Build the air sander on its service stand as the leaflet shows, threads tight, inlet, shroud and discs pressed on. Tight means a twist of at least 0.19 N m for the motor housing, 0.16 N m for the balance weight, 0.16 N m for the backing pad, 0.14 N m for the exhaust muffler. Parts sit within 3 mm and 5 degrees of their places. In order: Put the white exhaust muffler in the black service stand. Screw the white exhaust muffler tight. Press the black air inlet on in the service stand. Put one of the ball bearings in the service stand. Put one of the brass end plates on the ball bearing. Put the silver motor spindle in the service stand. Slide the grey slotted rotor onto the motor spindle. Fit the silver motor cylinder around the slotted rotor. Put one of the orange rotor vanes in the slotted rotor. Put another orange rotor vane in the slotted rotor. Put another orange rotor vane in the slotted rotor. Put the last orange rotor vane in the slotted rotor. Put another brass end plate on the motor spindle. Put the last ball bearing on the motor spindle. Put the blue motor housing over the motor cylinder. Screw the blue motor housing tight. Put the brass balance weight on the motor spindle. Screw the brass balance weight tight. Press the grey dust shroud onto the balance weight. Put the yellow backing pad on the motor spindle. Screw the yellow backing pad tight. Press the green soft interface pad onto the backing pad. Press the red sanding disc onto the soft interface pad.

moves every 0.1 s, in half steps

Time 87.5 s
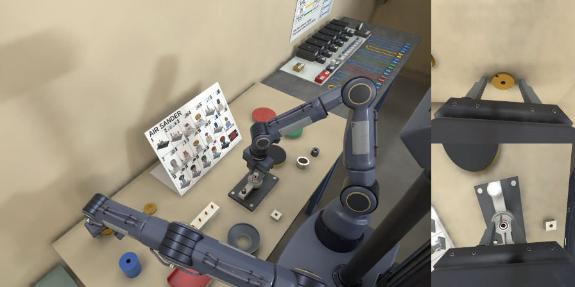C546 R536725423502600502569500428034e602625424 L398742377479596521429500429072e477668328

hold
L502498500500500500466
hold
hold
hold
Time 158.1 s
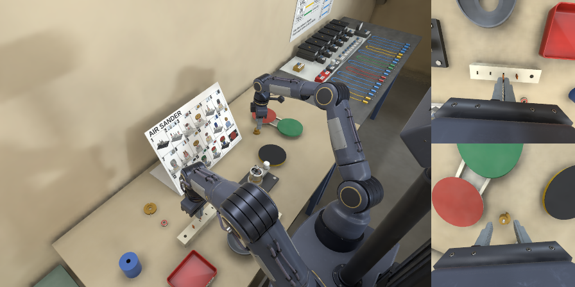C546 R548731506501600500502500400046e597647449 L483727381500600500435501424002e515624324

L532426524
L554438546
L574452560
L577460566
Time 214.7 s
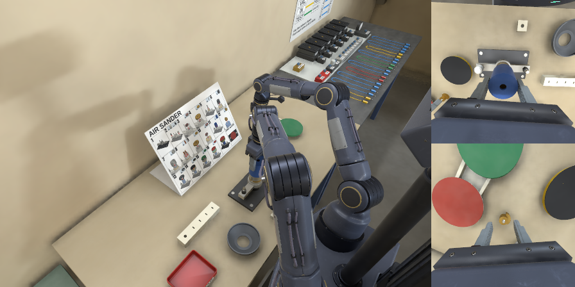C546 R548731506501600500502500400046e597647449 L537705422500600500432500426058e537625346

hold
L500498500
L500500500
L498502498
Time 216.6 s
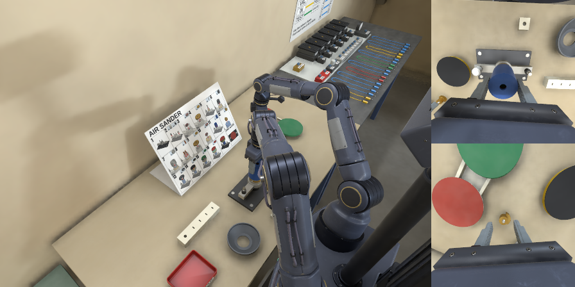C546 R548731506501600500502500400046e597647449 L537710423500600500432500426058e537626348

L502508498
L501508496
L501510496
L500510498
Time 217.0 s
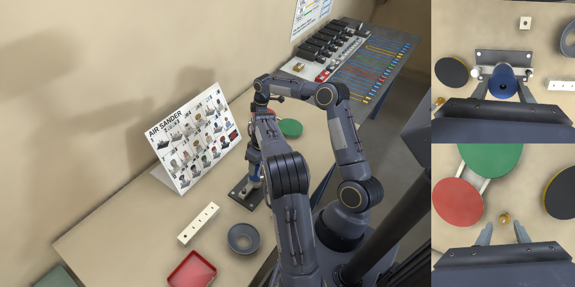C546 R548731506501600500502500400046e597647449 L537713422500600500432500426058e537626348

L500510498
L500508498
L500508498
L500508498
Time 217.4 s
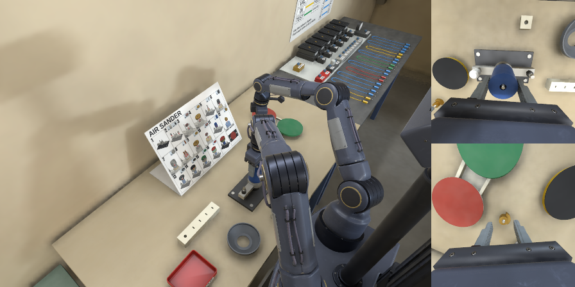C546 R548731506501600500502500400046e597647449 L537715423501600500432500426058e537627349

L500508498
L500508498
L500510498
L502512498
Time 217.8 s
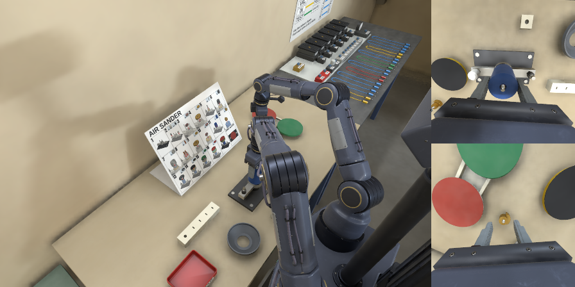C546 R548731506501600500502500400046e597647449 L537716422500600500432500426058e537627350

L500498498
hold
hold
hold
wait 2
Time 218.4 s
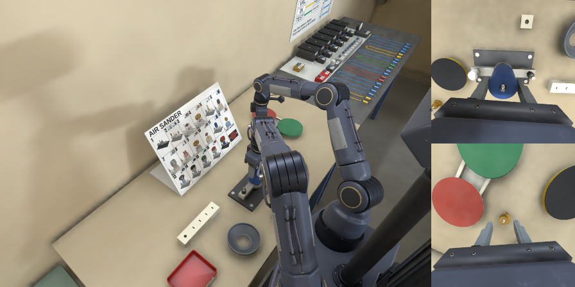C546 R548731506501600500502500400046e597647449 L537716422500600500432500426058e537627350

L500498498502550500500
L500500498502600500500
L500500498502620502500
L500500498502620500500
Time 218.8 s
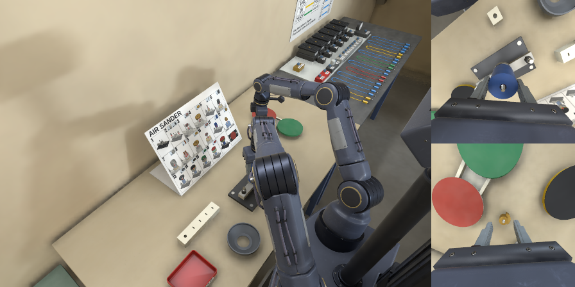C546 R548731506501600500502500400046e597647449 L537716422500600500401500487058e532628349

L500500498502620500500
L499498496502620500500
L499500496502622500500
L502500498500620500500
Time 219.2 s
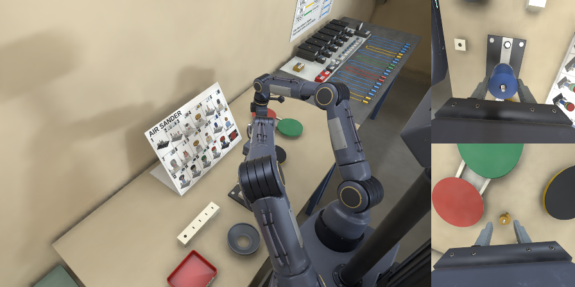C546 R548731506501600500502500400046e597647449 L536716422500600500428500569058e524631349

L500500498500620500500
L500500498502620500500
L500500498502622500500
L502500498502620500500
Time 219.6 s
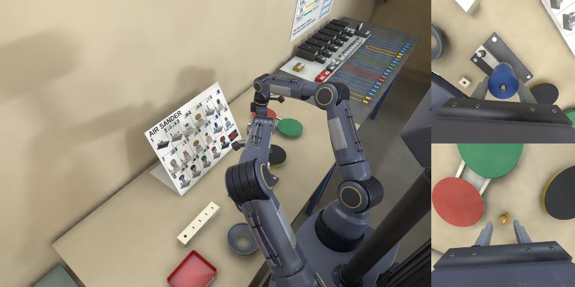C546 R548731506501600500502500400046e597647449 L536716422500600500509500600058e517635350

L502502498502622500500
L502502498502622500500
L499502496502622500500
L499500496502618500500
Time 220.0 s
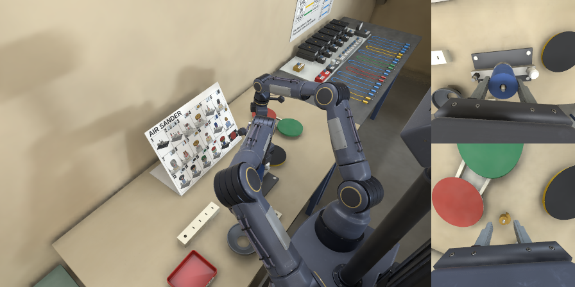C546 R548731506501600500502500400046e597647449 L536716423500600500583500555058e511639350

L499500496502620500500
L500500498502614500500
L500500498502572500500
hold
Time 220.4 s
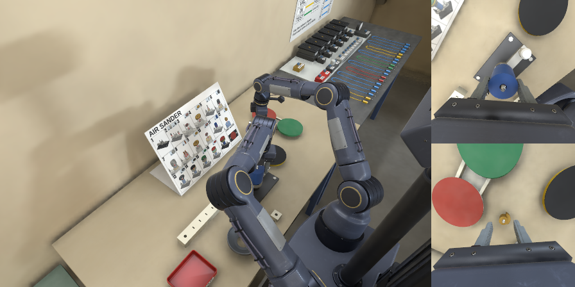C546 R548731506501600500502500400046e597647449 L536717423500600500600500493058e507643351

hold
hold
L500500498502492500515
L500500498502480500509
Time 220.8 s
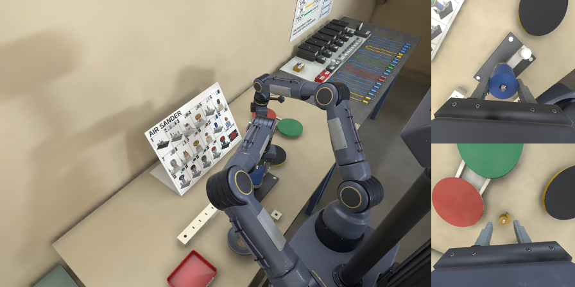C546 R548731506501600500502500400046e597647449 L536717423500600500600500496058e507643351

L500500498502448500500
L500500498500414500500
L504498497500394498500
L502498498502386500500
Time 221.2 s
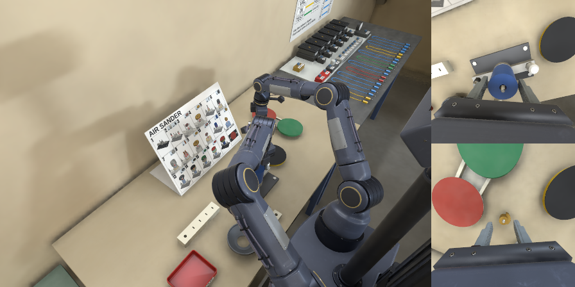C546 R548731506501600500502500400046e597647449 L536717423500600500582500557067e510640351

L500498498502380500500
L502500498500380500500
L501500496500382500500
L501498496500382500500
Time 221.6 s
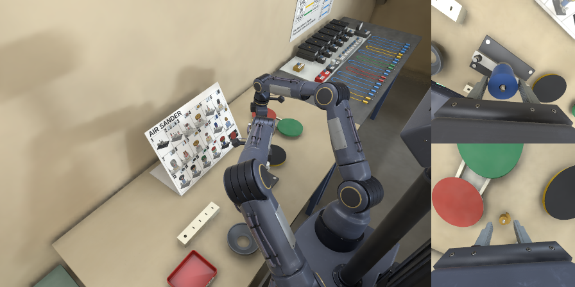C546 R548731506501600500502500400046e597647449 L536717422500600500507500600067e517635350

L499498496500382500500
L500498498500382500500
L502498498500382500500
L502498498500382500500
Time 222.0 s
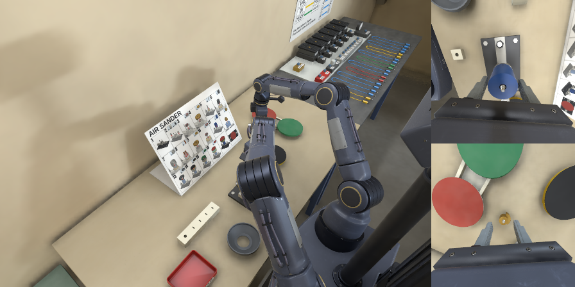C546 R548731506501600500502500400046e597647449 L537717422500600500427500569067e523631349

L500498498500380500500
L500498498500380500500
L502498498500384500500
L502498498502382500500
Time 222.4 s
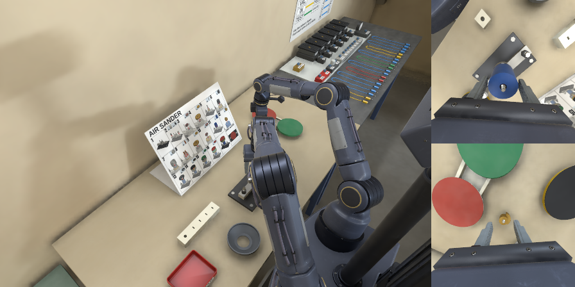C546 R548731506501600500502500400046e597647449 L537717422500600500400500499067e531629350

L499498496502380500500
L499498496500382498500
L501498496500382498500
L502500498500380500500
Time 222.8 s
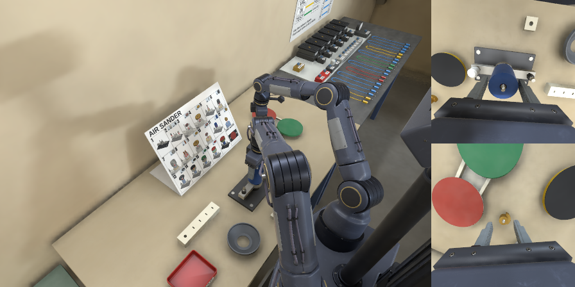C546 R548731506501600500502500400046e597647449 L537717423500600500448501415067e538627350

L500500498500382500500
L500500498500382500500
L499500496500380500500
L501500496500382500480
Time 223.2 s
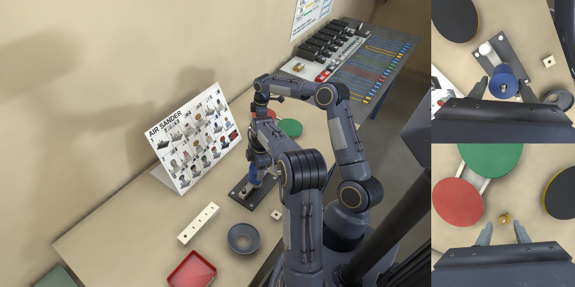C546 R548731506501600500502500400046e597647449 L536717423500600500533500406067e546626351

L501498496500380500500
L500498498500390500500
L500498498500430500500
hold
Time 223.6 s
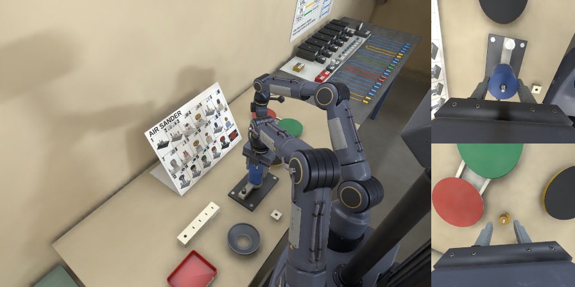C546 R548731506501600500502500400046e597647449 L536717423500600500583500444058e554627352

hold
hold
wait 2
L500498498502550500500
L499498496502598500500
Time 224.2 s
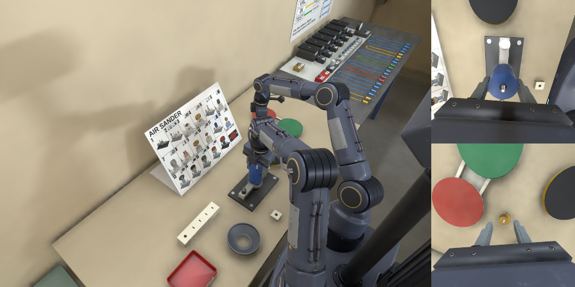C546 R548731506501600500502500400046e597647449 L536717423500600500567500426058e552627352

L499498496502616500500
L499498496502620500500
L499498496502618500500
L500498498502618500500
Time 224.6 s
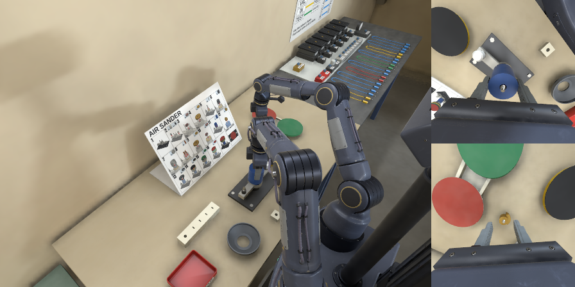C546 R548731506501600500502500400046e597647449 L537717423500600500486500401058e544626351

L500498498502618500500
L500498498502620500500
L500498498502616500500
L500498498502616500500
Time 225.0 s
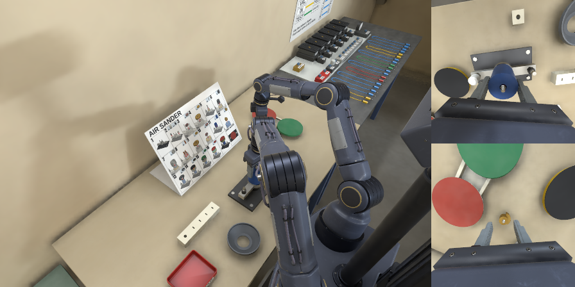C546 R548731506501600500502500400046e597647449 L537717422500600500414500449058e536628350

L500498498502620500500
L500498498502618500500
L500498498502616500500
L500498498500618500500
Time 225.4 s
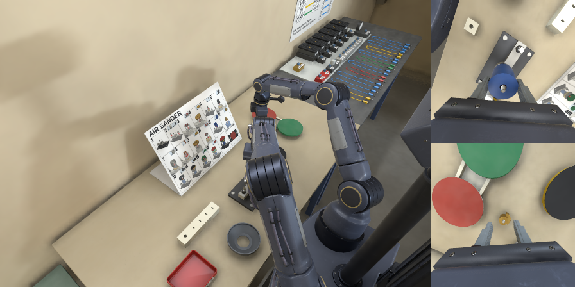C546 R548731506501600500502500400046e597647449 L537717422500600500406500534058e528630349

L500498498500618500500
L500498498500618500500
L500498498500618500500
L498498498500618500500
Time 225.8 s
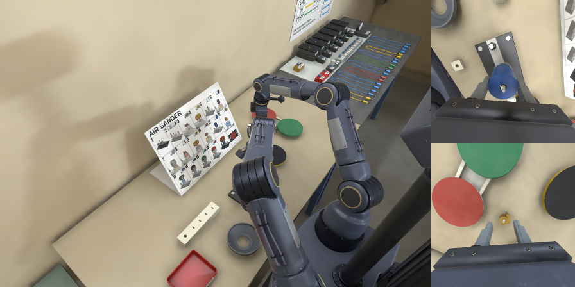C546 R548731506501600500502500400046e597647449 L536717422500600500466500594058e521633349

L498498498500620500500
L498498498500620500500
L500496498500616500500
L500496498500616500500
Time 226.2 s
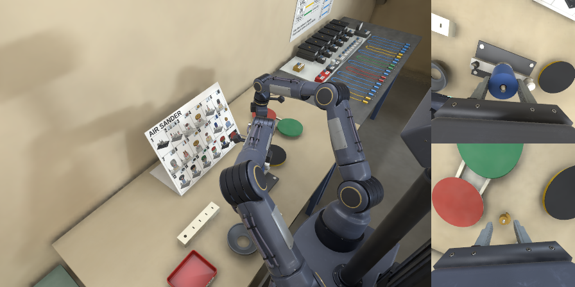C546 R548731506501600500502500400046e597647449 L536717422500600500552500586058e514637350

L500496498500618500500
L500496498500616500500
L500496498500620502500
L500498498500610502500
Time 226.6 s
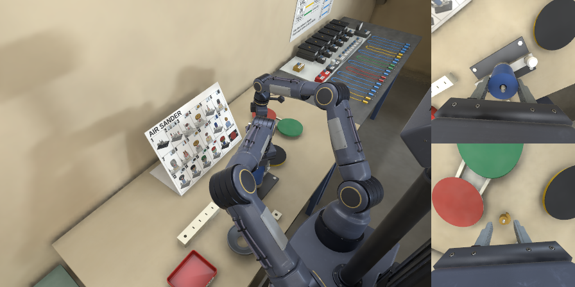C546 R548731506501600500502500400046e597647449 L536717423500600500599500516058e508641351

L500496498502570500500
L500496498502526500500
hold
hold
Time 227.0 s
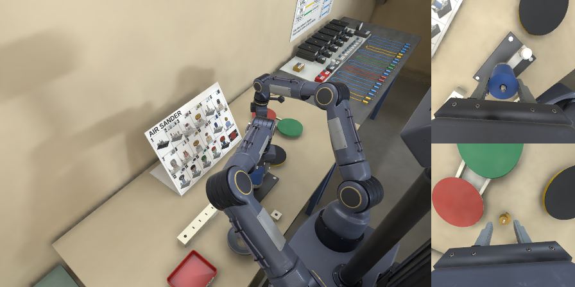C546 R548731506501600500502500400046e597647449 L536717423500600500600500495058e506643351

L500496498500492500514
L500498498500480500509
L500496498502446500500e506494499
L500496498500412500500
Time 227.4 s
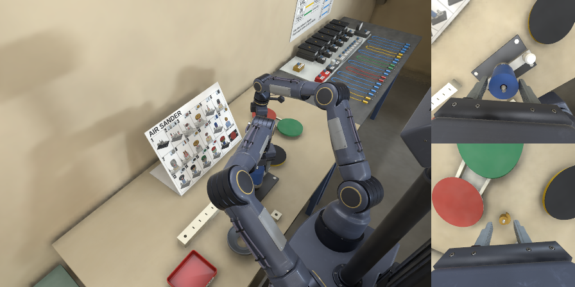C546 R548731506501600500502500400046e597647449 L536717423500600500598500522068e507643351

L501498496500392500500
L501500496500384500500
L502500498500382500500
L502500498500380500500
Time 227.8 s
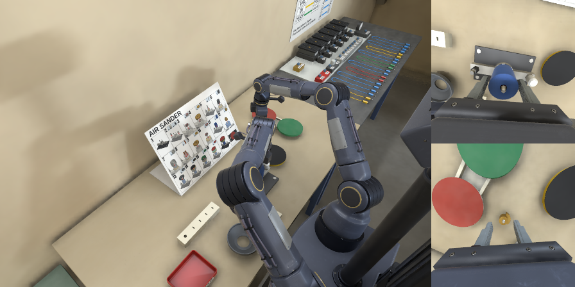C546 R548731506501600500502500400046e597647449 L536717422500600500547500588067e513638350

L502498498500380500500
L500498498500380500500
L500498498500380500500
L501498496500382500500
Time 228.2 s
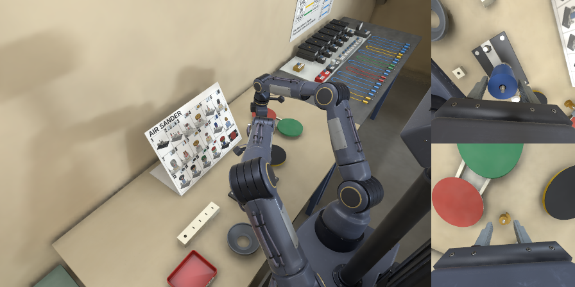C546 R548731506501600500502500400046e597647449 L536717422500600500461500592067e519633350

L501498496500382500500
L500498498500380500500
L500498498500380500500
L500498498500382500500
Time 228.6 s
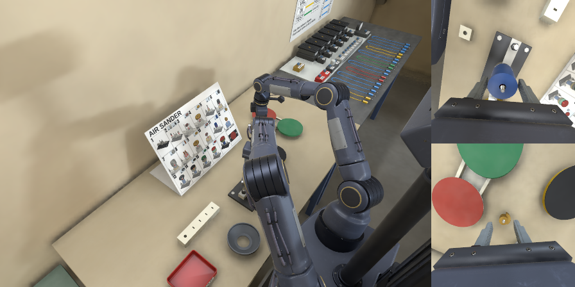C546 R548731506501600500502500400046e597647449 L536717422500600500404500528067e527630349

L501498496500382500500
L501498496500382500500
L499498496500382500500
L500500498502380500500
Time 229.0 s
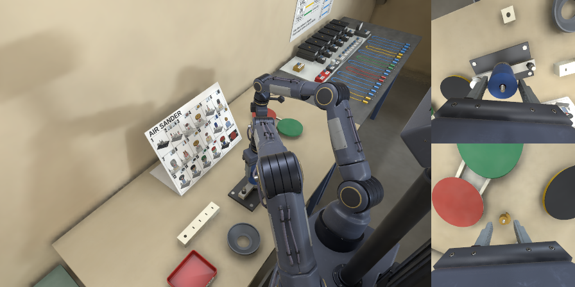C546 R548731506501600500502500400046e597647449 L537717422500600500418500443067e534628350

L500500498502380500500
L501500496500384498500
L502500498500382498500
L500498498500382500500
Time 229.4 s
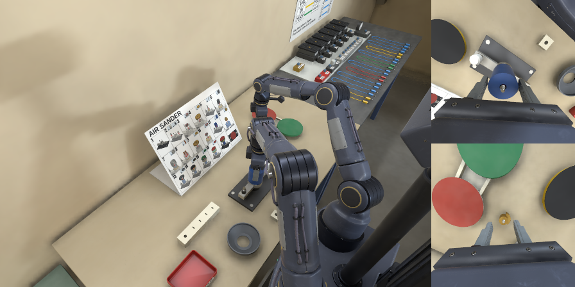C546 R548731506501600500502500400046e597647449 L537717423501600500491500400067e542627350

L499498496500382500500
L501498496500382500480
L500500498500382500500
L500498498500390500500
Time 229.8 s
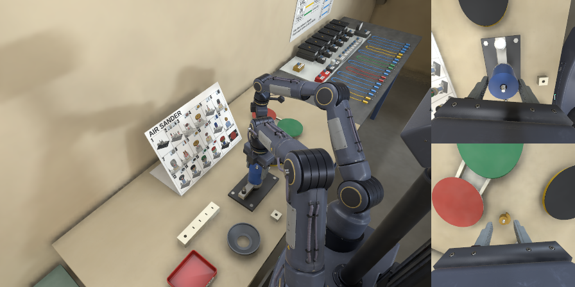C546 R548731506501600500502500400046e597647449 L536717423500600500571500430059e550627352

L500498498500432500500
hold
hold
hold
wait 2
